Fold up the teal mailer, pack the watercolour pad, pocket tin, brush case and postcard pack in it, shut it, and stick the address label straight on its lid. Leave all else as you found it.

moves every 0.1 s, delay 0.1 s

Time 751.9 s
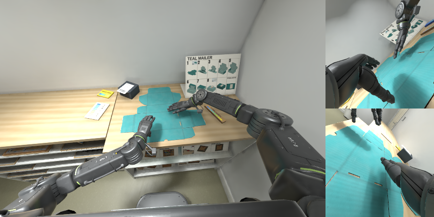C549 R536640366496600498405496530024t546587563i523620581m504626589r485622582l467603572e595575300 L483628334512586549481550416081t513510603i518411604m503410605r489410602l476412586e406607259 E497548

R526492504496520495500m500499500 L462501522482498504500
R526492503497520495500m500503496 L462501522482498504500
R527492504497520495500 L463501522482498504500
R527493504496520495500 L464500522482498504500
R527493505496520495500 L464500522482498503500
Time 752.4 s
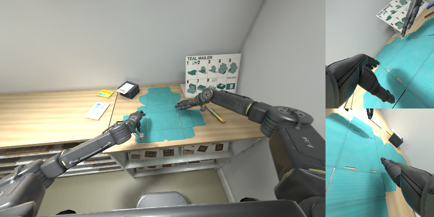C549 R546637368501600494416504554023t546587563i523620581m504626590r485622582l467603572e601569298 L470629342506596528481529406081t513510603i518411604m503410605r489410602l476412586e399596265 E497548

R527492505496520494500e507484499 L463501522482498503500
R527491505497520494500m500499500 L462501521482499504500e494476518
R527490504497520494500m500503496 L463502521482499504500
R528491504497520495500m500503496 L463502522482498504500
R528492504496520495500 L463502522482498504500
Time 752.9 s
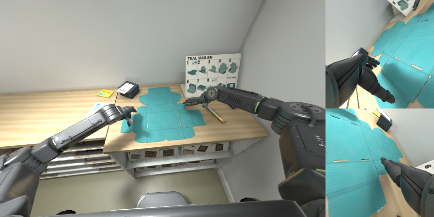C549 R558634370506599487437514576023t546587563i523620581m504626590r485622582l467603572e604563296 L453630351501600500482501402081t513510603i518411604m503410605r489410602l476412586e397586272 E497548

R527492504496520495500 L464502521483498503500
R522493504497517495500 L469502518485499503500
R517494503498513496500 L476501514489499502500
R510497501499508497500 L485500508493499502500
hold
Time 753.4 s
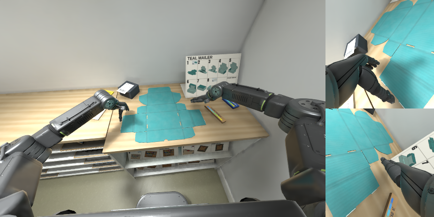C549 R567632372508598482456520587023t546587563i523620581m504626589r485622582l467603572e606560296 L441631357497598481484480403081t513510603i518411604m503410605r489410602l476412586e399582278 E497548

R502499499500502499500
hold
R500499499
hold
Lt504497501i500498499
Lt526482502i501489495m500493499r500498499
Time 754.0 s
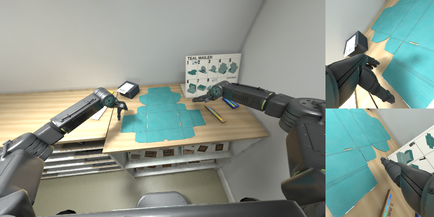C549 R568631372509598481458521588023t546587563i523620581m504626589r485622582l467603572e605560296 L441631358497598480485479403081t514510603i518411604m503410605r489410602l476412586e400582279 E497548

Lt546456492i503481490m500483496r499490496l498497498
Lt546433475i504472480m500468486r497479490l495492494
Lt518423461m500469483r497477486l491486488
Lt491439465m500483489r497479484l492487487
Lt481464478m500492493r498488490
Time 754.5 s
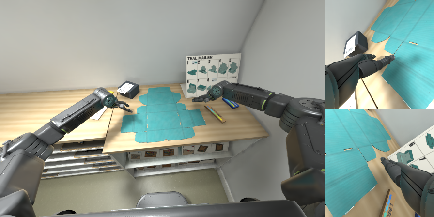C549 R568631372509598481458521588023t546587563i523620581m504626589r485622582l467603572e605560296 L441631358497598480485479403029t558421567i521384587m503376590r486383586l468400575e400582279 E497548

Lt487487493i501500499m500499499l498497496
Lt496501504i502501501m500516510r500507506l499500500
Lt494509511i502510508m501564514r503547519l501518511
Lt487514514i502518512m501589483r505582498l509554508
Lt480516511i502518511m501572455r506578463l514568481
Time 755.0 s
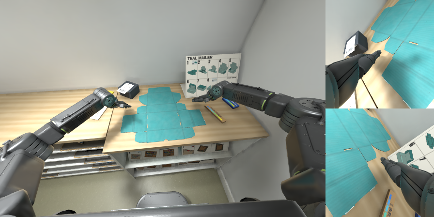C549 R568631372509598481458521588023t546587563i523620581m504626589r485622582l467603572e605560296 L441631358497598480485479403000t544422574i523395596m504433603r489423602l470419587e400582279 E497548

Li501512506m501533452r502546450l511550461
Lt490507503l507520464
Lt497503500i500500499l503501484
Lt499502500i500498498m500500497r500499495l501500495
Ri500499501m500500499 Lt500501500l500499496
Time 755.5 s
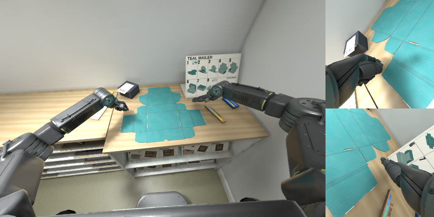C549 R568631372509598481458521588023t546587563i523620581m504626589r485622582l467603572e605560296 L441631358497598480485479403000t528434579i524411604m505466554r491469551l482469548e400582279 E497548

Rt500496505i501493507m500481512r501492507l500499501 Lr500500498l500499498
Rt497490511i502487512m500435513r503453520l501484512 Lr500500499l500500499
Rt490484514i502477517m501411481r506417500l509446512 Li501497498
Rt482483512m501430451r506421465l514430485 Li501497498
Rt485488506m501468454r501452451l512446463 Li501497498l500500499
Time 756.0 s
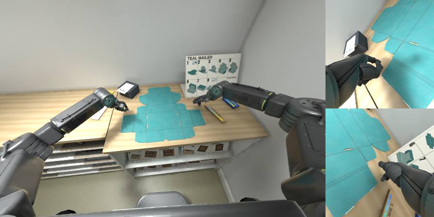C549 R568631372509598481458521588000t537573577i525600598m504537580r492544588l474553585e605560296 L441631358497598480485479403000t528434580i524411604m505466554r491469549l481469546e400582279 E497548

Rt490493503i500494503r500487463l507478462 Li500497498
Rt497497500i500495502m500500494r501499488l503499481 Li500497498
Rt499498501m500500496r500500495l501501494 Li500497498
R500502498r500501497 L500502500i500497498
R500508497 L500507501i501497498
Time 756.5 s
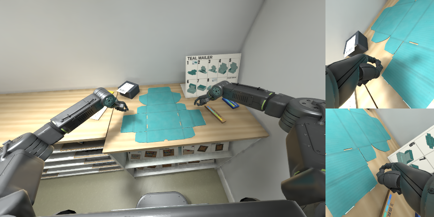C549 R568632372509598481458521588000t527566579i525592601m505533554r492531550l482532546e605560296 L441631358497598480485479403000t528434580i524411604m505466554r491469549l481469545e400582279 E497548

R500513497t500499500 L501512502i501496498
R500515498 L502515502
R500516498e494505504 L502515502
R500515497 L502515502
R500512497 L501512502i500497498
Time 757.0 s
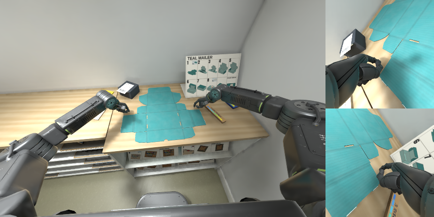C549 R568638371509598481458521588000t527565579i525592602m505533554r492532549l482532546e604562296 L441637359497598479485479403000t528434580i524411604m505466554r491469549l481469545e402585279 E497548

R500507498 Li500497498
Li500497498
L500501499i500497498
Li500497498
Li501497498
R500500499 Li501496498
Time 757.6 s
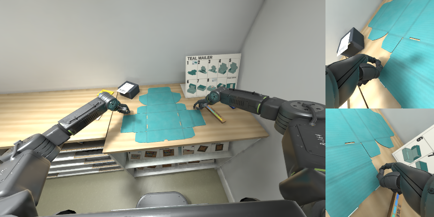C549 R568640371509598481458521588000t527565579i525592602m505533554r492532549l482532546e604563297 L441639359497598480485479403000t528434580i524411604m505466554r491469549l481469545e402585280 E497548

R500501500 L500501499
R499503501 L499503498
R499503501 L499504498i500497498
R498504501 L499504498i500497498
R499502501 L499503498i500497498
hold
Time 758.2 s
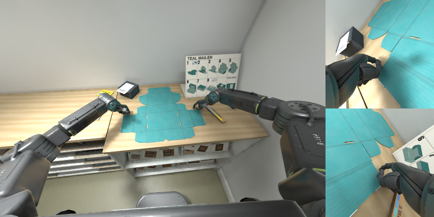C549 R567641372509598481458521588000t527565579i525592602m505533554r492532549l482532546e603564297 L441641359497598480485479403000t528434580i524411604m505466554r491469549l481469545e403586279 E497548

Ri499499501 Li501497498
Li501497498
Li501497498
Ri499501500 Li500496498
R500501499 L500500499
L500501499
R500502499 L500502499
hold
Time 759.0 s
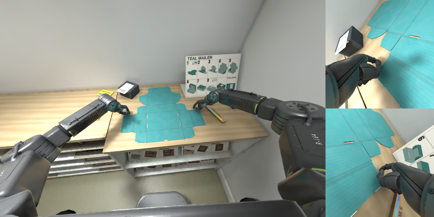C548 R567641372508598482457520588000t527565579i524592602m505533554r492532549l482532546e603564298 L441641359497598480485480403000t528434580i524411604m505466554r491469549l481469545e403586280 E497548

Ri500501499 Li501497498
Li501496497
Li501496497
Li501496496
R500502498 L500500499
R500502496i500500501 L501500497i501497496
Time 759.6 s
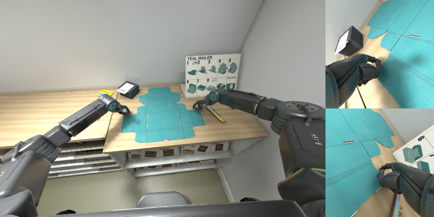C548 R567642372508598482457520588000t527565579i524592602m505533554r492532549l482532546e603564298 L441641359497598480485480403000t528434580i524408601m505466554r491469549l481469545e403586280 E497548

R500502493 L501499495
R501502489i501500500 L501499491i500501501
R501502486i501500500 L501499487i499503502
R501501484i501497501 L501500485
R502500482i501496501 L501500483i500500501
